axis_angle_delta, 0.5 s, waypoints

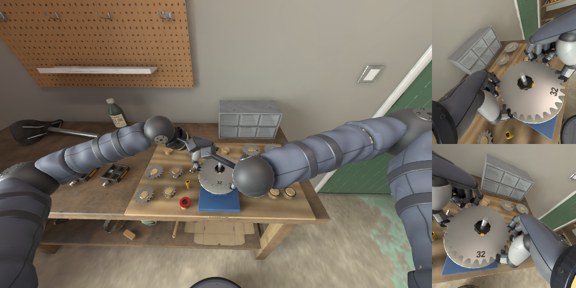R 421 -54 142, 12 18 -98, 91 -41 4, 16, tips 17 25 106, 17 69 108, 6 43 74, -10 40 66, -21 39 60. L 482 45 141, -11 -18 -98, -77 64 -3, 16, tips 17 -25 107, 17 -69 107, 6 -43 74, -10 -40 66, -22 -39 60. Base. Camera 134 3 541, 75 3 -66, 3 -100 0

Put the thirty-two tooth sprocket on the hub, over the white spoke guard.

right position: 0.0 0.0 -0.4; gripper: 1.5; thumb: 0.0 0.0 0.0; index: 0.0 0.0 0.0; middle: 0.0 0.0 0.0; ring: 0.0 -0.1 0.0; little: 0.1 0.0 0.0
left position: 0.0 0.0 -0.3; rotation: -0.22 -0.98 -0.02 0.1; gripper: 1.6; thumb: 0.0 -0.1 -0.1; index: 0.0 0.1 0.0; middle: 0.0 0.0 0.0; ring: 0.0 0.0 0.0; little: 0.0 0.1 0.0
base: 0.0 0.0 0.0
